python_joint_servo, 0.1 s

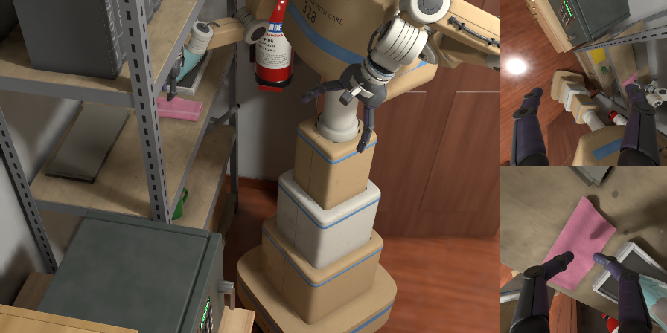R joints 8 15 -5 101 36 -103 69, 374 -396 1017, 14 -13 -98, -18 -98 11, 29, tips 0 -23 146, 0 23 147. L joints 152 62 -116 109 -84 40 -109, 350 338 1411, 22 -34 -91, 29 -87 39, 126, tips 0 75 146, 0 -74 147. Torso joints 750. Camera 1008 1009 2200, -40 -59 -70, -83 55 1
right.servo_j([0.136, 0.265, -0.093, 1.766, 0.632, -1.791, 1.213])
right.gripper.move(0.029)
right.move_thumb(0.000, -0.023, 0.146)
right.move_index(0.000, 0.023, 0.147)
left.servo_j([2.653, 1.080, -2.027, 1.911, -1.466, 0.694, -1.904])
left.gripper.move(0.126)
left.move_thumb(0.000, 0.075, 0.146)
left.move_index(0.000, -0.074, 0.147)
torso.move(0.750)

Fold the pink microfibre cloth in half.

right.servo_j([0.129, 0.213, -0.023, 1.777, 0.585, -1.779, 1.056])
right.gripper.move(0.030)
right.move_thumb(0.000, -0.024, 0.146)
right.move_index(0.000, 0.022, 0.147)
